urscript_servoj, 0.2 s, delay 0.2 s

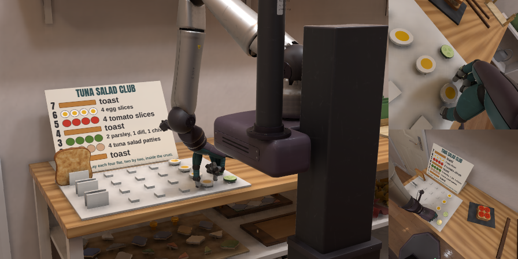R joints -22 56 9 120 101 -45 -4, 380 60 29, 0 0 -100, 32 -95 0, 38, tips 15 10 124, 15 84 126, 7 44 74, -10 40 66, -22 40 59. Torso joints 853. Base. Camera -831 708 529, 87 -44 -24, -45 -89 -1
servoj([-0.3913, 0.9813, 0.1543, 2.1005, 1.7714, -0.7826, -0.0651])
rq_move(153)
set_thumb([0.015, 0.010, 0.124])
set_index([0.015, 0.084, 0.126])
set_middle([0.007, 0.044, 0.074])
set_ring([-0.010, 0.040, 0.066])
set_little([-0.022, 0.040, 0.059])
set_torso([0.853])
set_base([0.000, 0.000, 0.0000])

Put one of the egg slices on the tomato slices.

servoj([-0.3931, 0.9863, 0.1526, 2.0994, 1.7665, -0.7807, -0.0580])
rq_move(181)
set_thumb([0.015, 0.019, 0.124])
set_index([0.015, 0.075, 0.125])
set_middle([0.007, 0.044, 0.073])
set_little([-0.021, 0.040, 0.059])
set_base([0.000, 0.000, 0.0001])
